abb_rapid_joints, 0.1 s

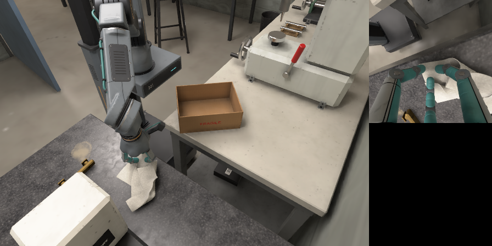R joints 45 49 76 -20 77 -15, 460 -389 117, -10 13 -99, 60 -78 -17, 24, tips 0 -20 146, 17 10 146, -17 10 146. Torso joints 496. Camera 866 -655 771, -43 53 -73, 80 60 -3
MoveAbsJ [44.9,48.7,75.5,-20.0,76.9,-14.7], vmax, fine, tool0;
g_MoveTo 23.6;
Set_thumb [0.0,-20.4,146.2];
Set_index [16.8,9.7,146.2];
Set_middle [-17.1,9.7,146.4];
Set_torso [495.9];

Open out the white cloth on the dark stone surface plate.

MoveAbsJ [45.1,47.9,77.3,-18.6,75.9,-9.6], vmax, fine, tool0;
g_MoveTo 24.5;
Set_thumb [0.0,-19.9,146.4];
Set_index [16.7,10.1,146.5];
Set_middle [-18.1,10.1,146.8];
